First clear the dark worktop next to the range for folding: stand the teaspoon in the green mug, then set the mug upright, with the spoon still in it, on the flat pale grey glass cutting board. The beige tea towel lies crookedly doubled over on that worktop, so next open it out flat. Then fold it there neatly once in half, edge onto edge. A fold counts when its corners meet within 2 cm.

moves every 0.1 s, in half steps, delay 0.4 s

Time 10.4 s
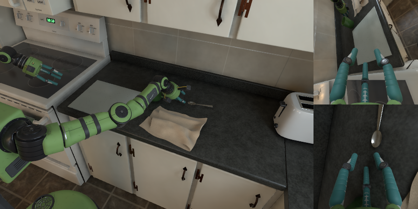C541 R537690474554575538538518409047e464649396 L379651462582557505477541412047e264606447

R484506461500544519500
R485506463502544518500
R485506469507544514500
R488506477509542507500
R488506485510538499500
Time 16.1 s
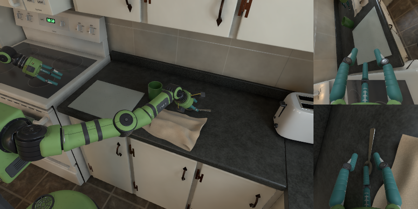C541 R552688456554574540548511413046e472649384 L379651462582557505477541412047e264606447

R494500508517538507500
R494504508517540507500
R494506508517540507500
R494506508517540507500
R496504508517538507500
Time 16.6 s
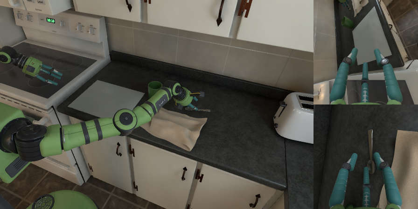C541 R552686457558574535532520407047e471648385 L379651462582557505477541412047e264606447

R496504508515530506500
R497502503510522505500
R497502503505514502500
hold
hold
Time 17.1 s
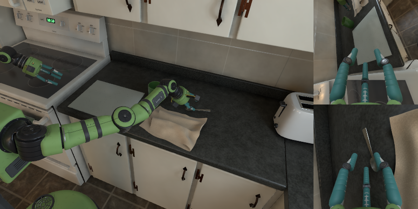C541 R551687458562573528506531405047e469648390 L379651462582557505477541412047e264606447

hold
hold
R500502500
R500506500
R499514498
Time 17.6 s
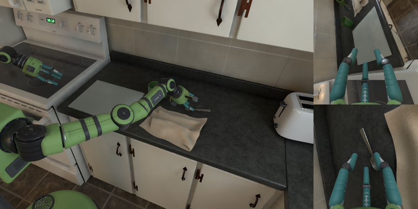C541 R550687459563573526499534406047e468648391 L379651462582557505477541412047e264606447

R499520498
R499522498
R499524498
R499520498
R499516498
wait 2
